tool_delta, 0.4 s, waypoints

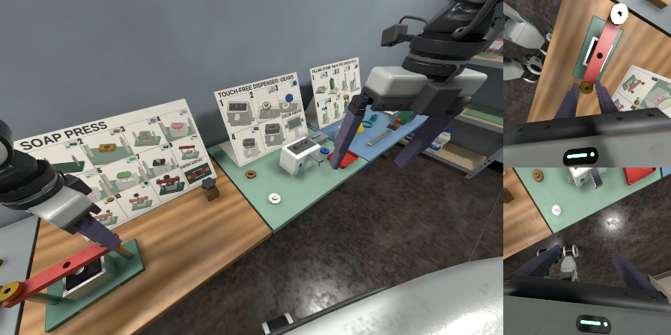R 239 232 257, 0 100 0, 100 0 2, 128. L -319 370 157, 0 100 0, -93 0 36, 38. Base. Camera 1279, 0 70 72, 100 0 0

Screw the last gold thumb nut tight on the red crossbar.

R500500500 L500500500500500479505 B500500500
